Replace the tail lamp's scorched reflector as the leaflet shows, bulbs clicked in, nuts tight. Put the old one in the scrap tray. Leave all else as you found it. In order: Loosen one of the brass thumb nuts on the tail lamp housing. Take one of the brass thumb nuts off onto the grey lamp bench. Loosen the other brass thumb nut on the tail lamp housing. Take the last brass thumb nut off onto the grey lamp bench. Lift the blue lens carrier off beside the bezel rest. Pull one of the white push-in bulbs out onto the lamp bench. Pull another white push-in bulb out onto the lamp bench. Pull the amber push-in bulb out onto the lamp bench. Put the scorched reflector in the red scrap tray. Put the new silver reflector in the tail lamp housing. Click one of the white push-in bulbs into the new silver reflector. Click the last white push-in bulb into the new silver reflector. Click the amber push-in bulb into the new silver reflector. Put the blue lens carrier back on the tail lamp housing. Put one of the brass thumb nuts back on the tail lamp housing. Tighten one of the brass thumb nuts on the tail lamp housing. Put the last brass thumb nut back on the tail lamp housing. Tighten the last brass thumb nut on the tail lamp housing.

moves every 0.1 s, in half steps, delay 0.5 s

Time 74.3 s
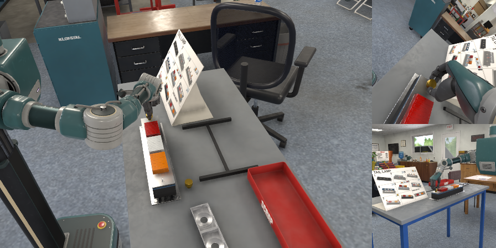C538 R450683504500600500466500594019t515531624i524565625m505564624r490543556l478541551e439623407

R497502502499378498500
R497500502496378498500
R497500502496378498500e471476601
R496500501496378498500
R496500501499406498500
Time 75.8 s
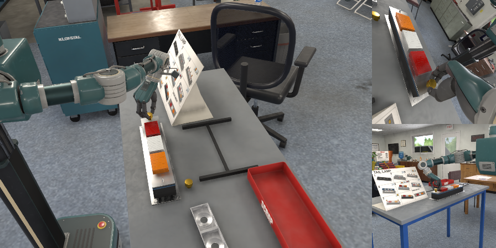C538 R450683505499600500440500420019t516531624i524565625m505564624r490543556l478541551e432619455

R499500496502622499500t501493500i499506500m500507500r500499502l500499502e527520393
R499500496500622500500t501491500m501506500r500498504l500499503
R498498497500622500500t500494500i500504500
R496500498503622500500m501502501r500499506l501499505e506514369
R497498500503620498500
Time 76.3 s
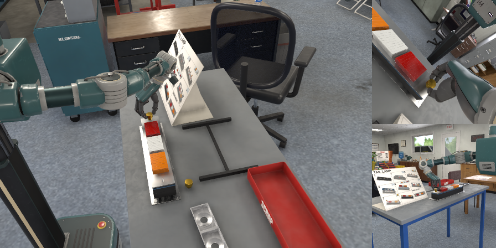C538 R450683505500600500405500468024t515528624i524567625m505566625r490543556l478541551e436623444

R497498500503616498500l500500503e495484389
R496498501502604499500r500500502l500500502e497466419
R496500501502588499500r500500502
R497500502502578499500e500454466
R497500502502574499500r500500502l500500501e501448477
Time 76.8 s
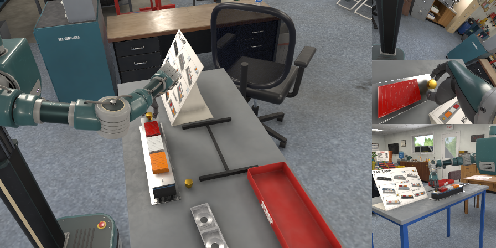C538 R450683504500600499425501566038t515520624i524573626m506573625r490541561l478540556e439625414

R497498502502570499500e504446495
R497498502502568499500
R497500502500570500500
R497498502500582500500
R497498502502592499500
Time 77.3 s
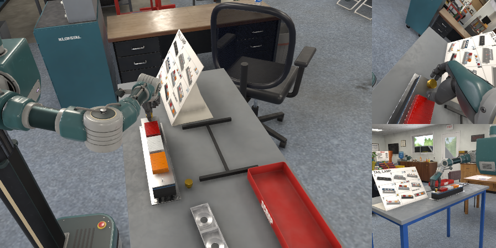C538 R450683504500600499502501600039t515520624i524573626m506573625r490541565l478539559e439615402

R498498504502602499500
R498500504502612499500e503544571
R496500505500620500500
R496500505499624498500e497538610
R498502504497624500500
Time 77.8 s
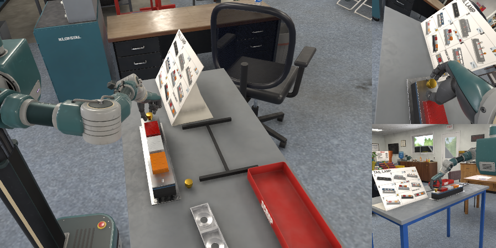C538 R449683503499600499556501583039t515520624i524573626m506573625r490541566l478539559e439615404

R497500502497622500500e487518610
R496500501498622501500e481516601
R497498502498622501500e483484598
R496502501497622502500e484458592
R498498501498622501500e487438585
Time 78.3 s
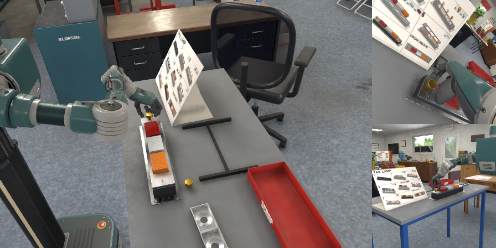C538 R450683504500600501600500499039t515520624i524573626m506573625r490541566l478539559e439626425

R498498501498592501500e487460558
R498498501500548500500
hold
Ri500499500m500499500
Rt500506501i500493500m500493500
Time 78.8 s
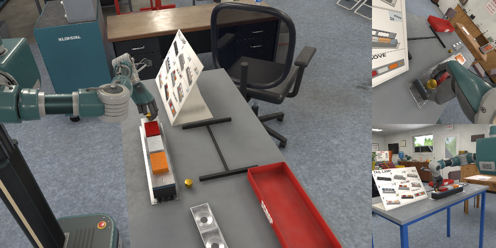C538 R450683504500600500549500413039t515520624i524573626m506573625r490541566l478539559e435621448

Rt500511501i500489500m500489500
Rt500511500i500494500m500494500
R497498500t500506500i500495500
Rt500507498i499495499m500495498r500500499
Rt501520493i498488496m500489495r500500497l501500498
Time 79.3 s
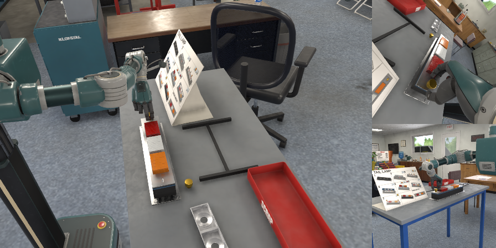C538 R450683505501600500520500402038t515520624i524573626m506573625r490541566l478539559e434619451

Rt503528488i497484494m499484493
Rt502521492i498488496m500488495r500500497l501501497
Rt502522492i498488496r500500497
Ri498487496l500500498
R497498500500472500500t502523492m499488495r500500497l500500498
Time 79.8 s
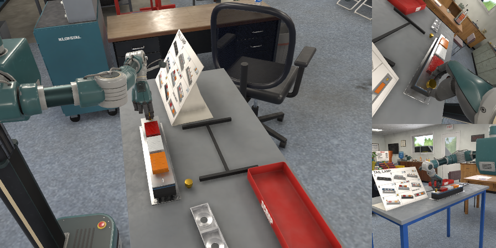C538 R450683504500600500520500402020t515530624i524564626m506565625r490541564l479539558e434619451

R497498500500426500500e513502466
R497498500500392500500t502524491m499487495r500500497l500501498e518518439
R497498500500380500500t502526490i498486495l500501498e519526423
R497498500500378500500t502529488i497484494m500485493r500501497l500501498e518522411
R497498500500378500500t503532487i497483494m500484493l500501498e517510402
R497498500500380500500t503531487
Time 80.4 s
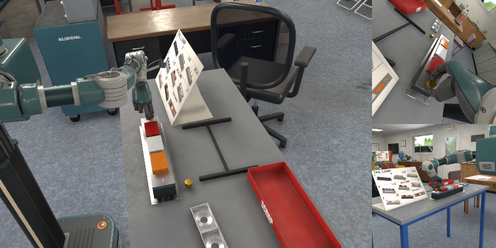C538 R450683504500600500532500405020t516530624i524564625m506564625r490541560l479540555e435618448

R497498500500380500500r499501499
R497498500500380500500t503530488i497484495m499485494l500500499e505464396
R497500500500378500500t502528489i497485495m499486494r499501499
R499500498500384500500t502526490i498486495m499487494r500501499e495458420
R499500498498394501500t502524491i498487495m500488495
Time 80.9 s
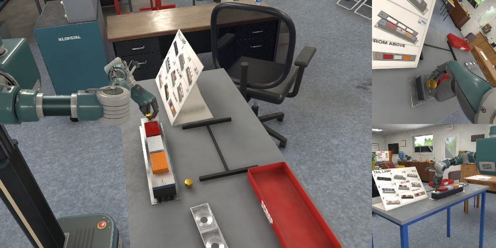C538 R449683504500600500599500489019t515530624i524564625m507564625r491542557l478542552e439622426

R497500500498404501500t502522492
R497500500501418502500i498488496m500489495
R497500500501430502500t502523492i498487496m499488495
R500500500500438503500t502526490i498485495m499486494
R498502501498438501500t502528488i497484494m499484493
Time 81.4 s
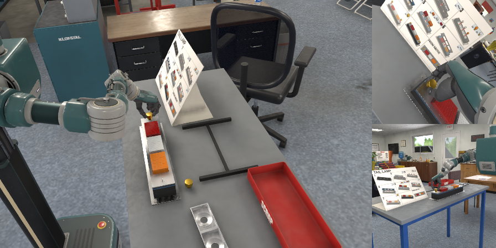C538 R449683504500600500569500572019t516530624i524564625m506564625r490543556l478542551e440612405

R498500501498434501500e498568501
R498500501498428501500t502529488i497484494e494602502
R500500500500424503500t503531487i497483494e492604520
R500500500500410500500m501484493
R498500501500396500500
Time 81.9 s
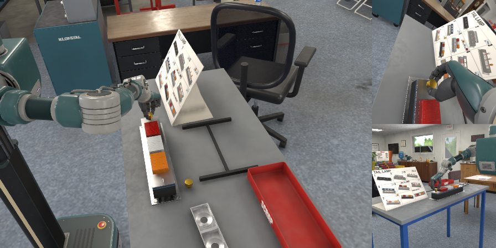C538 R450683504500600500511500599019t515530624i524564625m505564625r490543556l478542551e440606404

R500500503500384500500t502530487
R498500501498380501500t502529488i498483494m500485493
R498500501499378498500e493486629
R497500502499378498500t502528489i498485495m499486494
R497500502499378498500t502527489
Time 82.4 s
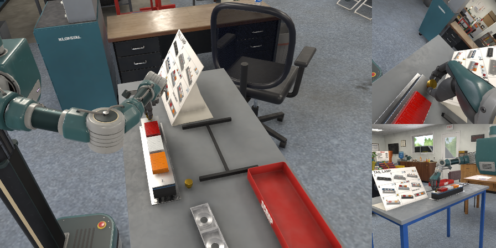C538 R450683504500600500446500584019t516530624i523564625m505564625r490543556l478542551e439625412

R497500502497378500500t501526490e470476614
R495500503498378497500i498486495
R495500503498380497500m501488495
R497500502499414498500
R497500502497458500500
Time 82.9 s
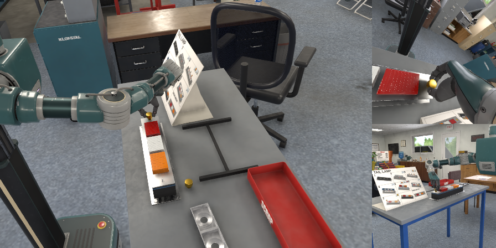C538 R450683504499600501400499498019t515530624i524564625m505564625r490543556l478542551e436623441

R498500501499490498500t500525491i497487496
Re499492508
hold
Rt500524491m499488495
hold
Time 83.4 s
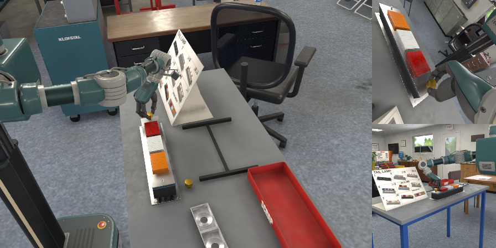C538 R450683504499600501439500421019t516530624i525563625m506564625r490543556l478542551e432619455

Rt500514496i498492498m500493498
R496498501t500502500i500499500m501499500
R496498501500518497500t500499500i500501500m501501500
R498500501500560497500t500499500i500501500m500501500
R498500501502600499500t500499499i500502499m500502499
R500500497500618500500t500498500i500502500m500503500e521522432
R499500496500622500500t500493500i499506500m500507500r500498502l500499502
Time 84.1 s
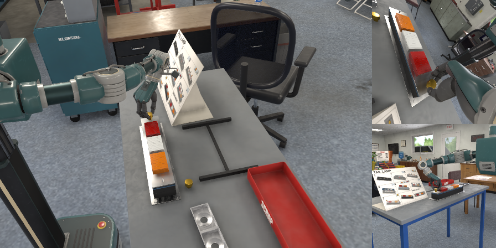C538 R450683504499600500440499420020t516529624i525564625m506564625r490543556l478542551e432618455

R499500496500622500500i499507500r500499503l500499503e526516387
R499500496502622499500t499495500i499505500r500498507l501498506
R499500496502622499500l501499504
R498500497502620499500e504512373
R496498498502618499500r500500502l500500502
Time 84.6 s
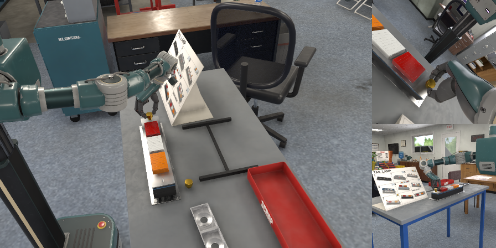C538 R450683505500600500403500474027t516526624i525568625m507568625r490543556l478542551e436623443

R496498501502612499500r500500502e497476402
R496500501502598499500r500500502e498458423
R496500501500584497500r500500502l500500502
R496500501500576497500r500500502
R497500502502572499500e501452484
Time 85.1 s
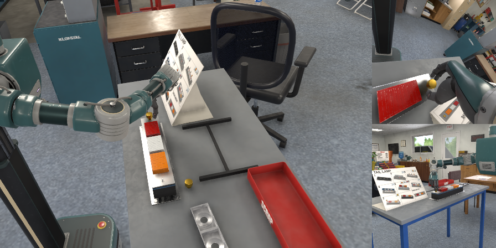C538 R450683504500600499429500571038t515520624i524574626m507573625r490540563l479540556e439625413

R497500502502570499500l501499501
R496498501502568499500
R494500502500574500500
R497498502500584500500e501528516
R498500504502594499500
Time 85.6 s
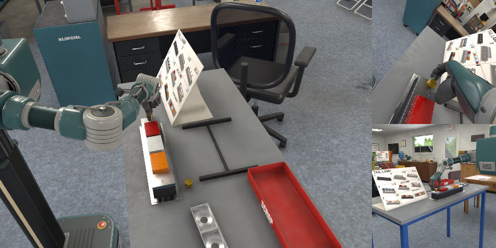C538 R450683504500600499506501600038t515520624i524574626m507573625r490540566l478540559e439614401

R499498506500606497500e506536557
R496500505502616499500
R496498505499622498500e502534601
R497500502498622501500
R497500502497622500500e488536611
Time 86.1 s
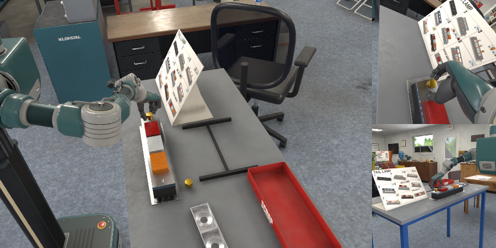C538 R449683503499600500567501575038t515520624i524574626m507573625r490540566l479539560e439616404

R497502502498622501500e484520609
R495500503497622500500e480508604
R497500502498622501500e483476598
R496502501497622502500e484454592
R498498501498618501500e485446576
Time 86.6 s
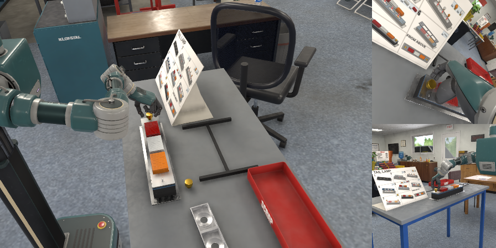C538 R450683504500600501599501483038t515520624i524574626m507573625r490540566l479539560e439626426

R497498502498580501500
R497496500500536500500e494488516
R496498498
Rt500502500i500497500m500497500
Rt500507500i500492500m500492500
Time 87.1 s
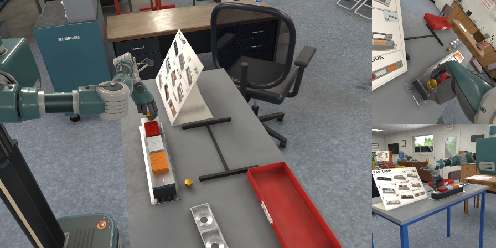C538 R450683505500600500535500406038t515520624i524574626m507573625r490540566l479539560e434620449

Rt500505500i500494500m500495500
Rt501509499i499496499m500496499r500500499l500500499
Rt502519494i499491497m499491496r500500497l500500497
Rt503530489i498485495m499485494l501500497
Rt503530488i498484495m499485494r500500497
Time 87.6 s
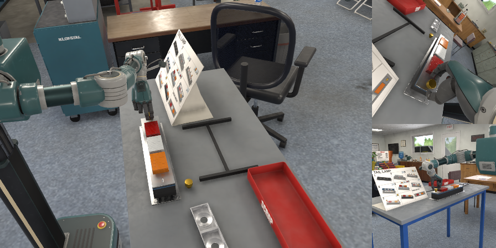C538 R450683504500600500520500402036t515521624i524572626m507572625r490540566l479539560e434619451

Ri498483495m500485494r500500497l501501497
R499498498500494500500t503530488
R499498498500458500500r500500497e508498480
R499500498500414500500r500500497l500500498e515508458
R497500500500386500500e520514437
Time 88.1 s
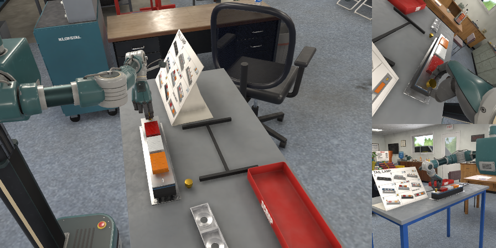C538 R450683505500600500520500402020t516531623i524566625m506565624r490540564l479539557e434619451

R497500500500380500500t504530487m499485493r500501497l500500498e518528421
R499500498500380500500e517522410
R500500500500380500500
R500500500499378498500r499501499l500501499
R498500501499378498500
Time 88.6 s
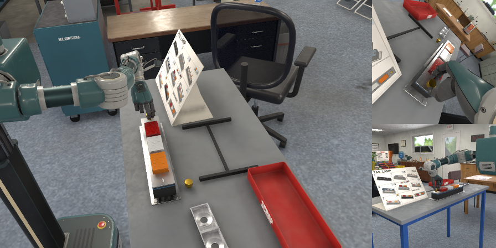C538 R449683504500600500555500416019t515531623i525565625m507565625r490540559l479540554e436620444

R498500501500378500500
R498500501500380500500m499485494r500501499l500501499e497468402
R498500501500388500500
R498502501498396501500
R498502501500408503500e498452472
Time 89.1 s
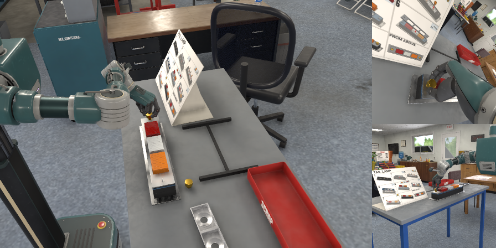C538 R449683504500600500600500506019t515531623i525565625m507565624r490541557l479540552e440618420

R498502501500422503500
R498502501501432502500
R497502502500436500500
R497502502500436500500e500540500
R497502502498432501500e497584500
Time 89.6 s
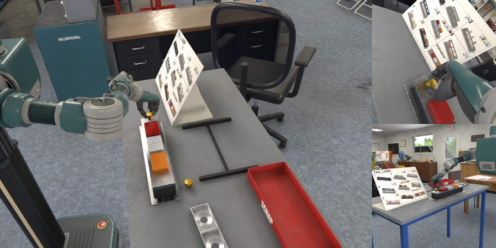C538 R449683504500600499552501585019t515531623i525565625m506565625r490542556l478542551e440609403

R497502502498428501500e494604509
R497502502500420500500e493594529
R497502502500406500500
R497502502498392501500t505530487i496483494r500501500
R497502502498382501500
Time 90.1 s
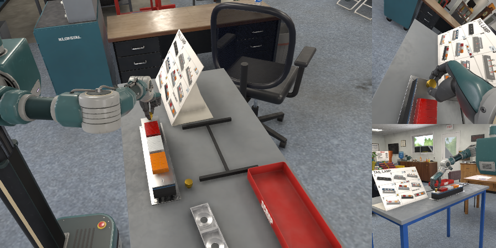C538 R450682504500600500491500600019t515531623i525565625m506564625r490542556l478542551e439612403

R497502502497378500500
R496502501497376500500e491488636
R496502501496376501500
R496502501496378501500e474476626
R496502501497378500500t501531486m500487494
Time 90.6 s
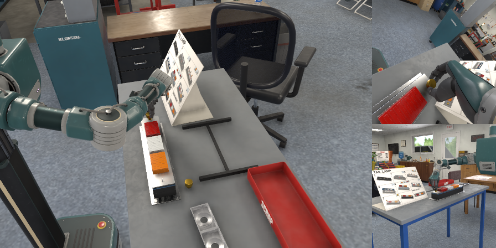C538 R450682504500600501427500569019t516531624i524565625m506564625r490543556l478542551e439626419

R496500501498378497500
R496500501496388498500e477478558
R497500500496428498500t499530487
R497500500497470500500
hold
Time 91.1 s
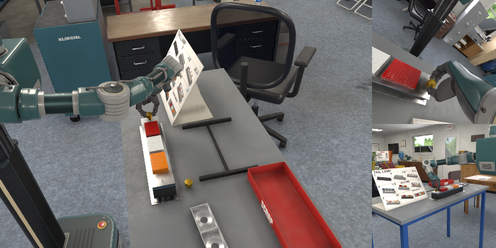C538 R450682505499600501404500471019t519530624i523565625m506563624r490543556l478542551e435621448

hold
Rt499522492i499488496m500491496
R497500500499508498500t500507498i500496499m500497499
R499500498499546498500t500499500i500501500m500501500
R499500498499588498500t500499500i499501500m500501500
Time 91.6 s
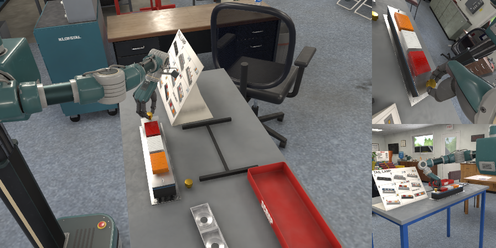C538 R450682505499600501440500420019t518530624i523565625m506563625r490543556l478542551e432618455

R500500497500616500500t500498500i499502500m500502500e520520442
R501500494502622499500t501498500i499502500m500502500
R501498494502622499500t500494500i500506500m500506500r500499502l500499501
R498498494502622499500t499493500i500507500m500507500r500497503l500499504e523520376
R498498497500622500500t498494500i501504500r500498506l500499503
